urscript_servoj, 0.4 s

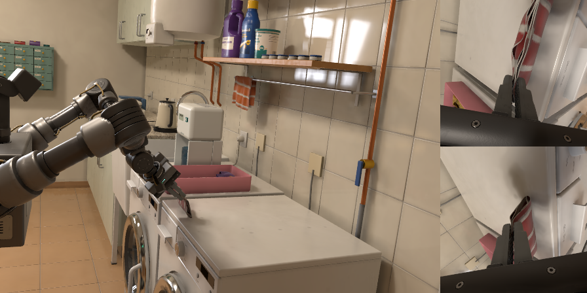R joints 126 17 -114 115 -56 -24 91, 611 -69 935, 74 21 -64, -66 0 -75, 4. L joints 128 12 -117 113 -56 -22 -85, 613 58 936, 74 -17 -65, -66 -1 -75, 6. Torso joints 526. Base. Camera 221 -1429 1375, 35 92 -18, 94 -34 8
servoj([2.1964, 0.2963, -1.9979, 2.0077, -0.9708, -0.4187, 1.5883]) # right
rq_move(246) # right
servoj([2.2305, 0.2137, -2.0363, 1.9659, -0.9851, -0.3818, -1.4768]) # left
rq_move(240) # left
set_torso([0.526])
set_base([0.000, 0.000, 0.0000])

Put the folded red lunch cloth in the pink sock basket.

servoj([2.2131, 0.3058, -1.9744, 1.9430, -0.9739, -0.2914, 1.5432]) # right
rq_move(254) # right
servoj([2.2458, 0.2230, -2.0147, 1.9011, -0.9850, -0.2627, -1.5288]) # left
rq_move(242) # left
